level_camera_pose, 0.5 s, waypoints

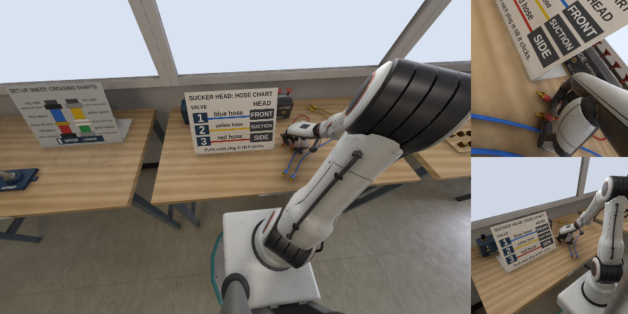R 305 679 526, 7 100 7, -65 0 76, 15, tips 24 40 155, 25 92 156, 9 62 105, -14 57 94, -30 55 85. Base. Camera 1518, 0 83 56, 100 0 0
R576670381507600507435500576015t500500500i500500500m500500500r500500500l500500500 B500500500

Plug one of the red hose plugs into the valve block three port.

R576671381507600507433500574013t500502500i500498500r500500499l501500500
